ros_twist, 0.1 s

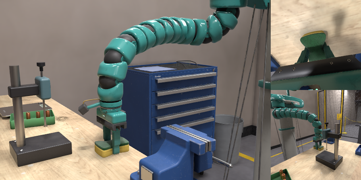R 729 -92 15, 0 0 -100, 0 -100 0, 44. Camera 1131 670 371, -53 -82 -20, -84 54 -1

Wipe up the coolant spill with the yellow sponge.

twist: {linear: {x: -0.002, y: 0.068, z: 0.006}, angular: {x: 0.00, y: 0.00, z: 0.00}}
gripper: {position: 0.042}
